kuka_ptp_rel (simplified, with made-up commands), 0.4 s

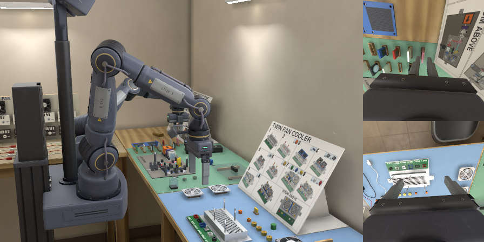R joints -14 6 -35 109 -18 61 -13, 360 -369 161, 0 0 -100, 0 100 0, 110. L joints 37 55 23 40 -37 80 -111, 572 529 63, 0 0 -100, 100 0 0, 18. Torso joints 470. Base. Camera -68 -1518 605, 30 93 -21, 95 -31 0

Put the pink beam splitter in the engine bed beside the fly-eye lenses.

L: PTP_REL {A1 0.80, A2 0.95, A3 -0.64, A4 2.70, A5 -0.50, A6 -3.65, A7 0.99}
